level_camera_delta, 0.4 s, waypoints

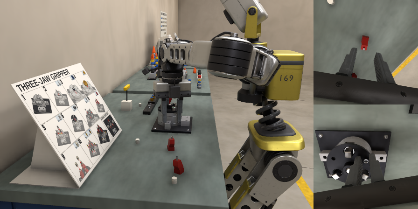R 37 312 1185, 0 100 0, -11 0 99, 16. L 47 288 899, 0 100 0, 99 0 17, 36. Base. Camera 1257, 0 26 97, 100 0 0

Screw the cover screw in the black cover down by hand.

R501500500500403500500 L500500500
